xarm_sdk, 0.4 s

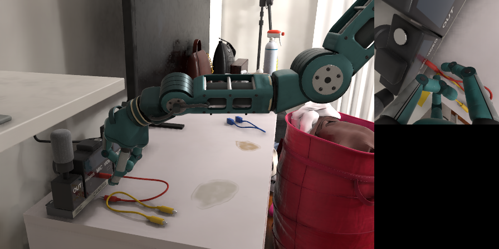R 645 -233 56, 30 -20 -93, -78 51 -36, 30, tips 0 30 107, 17 10 153, -17 10 152. Base. Camera 688 457 405, -28 -90 -33, -96 30 0
arm.set_servo_cartesian([645.2, -232.7, 55.7, -158.6, -0.1, -123.2])
arm.set_gripper_position(170)
arm.move_thumb(0.0, 29.5, 106.6)
arm.move_index(17.1, 9.9, 152.5)
arm.move_middle(-17.3, 10.0, 152.2)
base.move(0.0, 0.0, 0.0)

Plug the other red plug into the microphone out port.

arm.set_servo_cartesian([639.4, -232.9, 94.4, -156.4, -2.3, -123.0])
arm.set_gripper_position(167)
arm.move_thumb(0.0, 29.8, 106.4)
arm.move_index(16.9, 10.0, 151.7)
arm.move_middle(-16.9, 10.3, 152.3)
